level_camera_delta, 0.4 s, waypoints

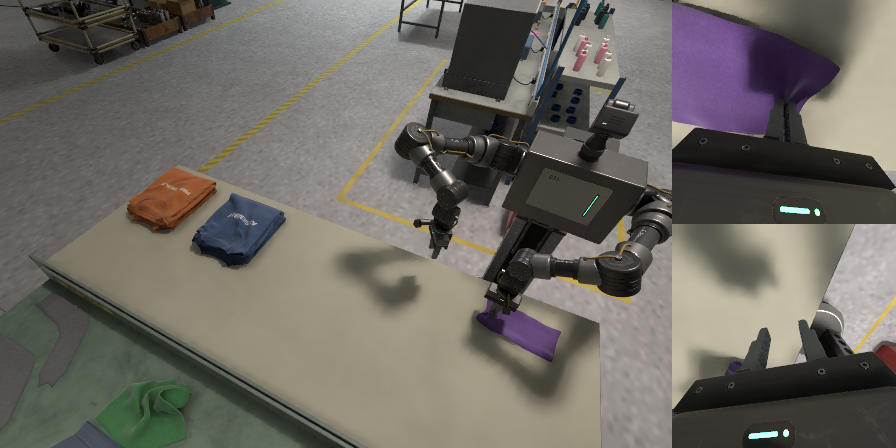R 391 1044 873, 0 100 0, -1 0 100, 40. L 614 1175 692, 0 100 0, -83 0 56, 4. Base. Camera 2016, 1 72 70, 100 -2 0

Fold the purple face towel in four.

R500501500500500500500 L513467492501500502496 B500500500
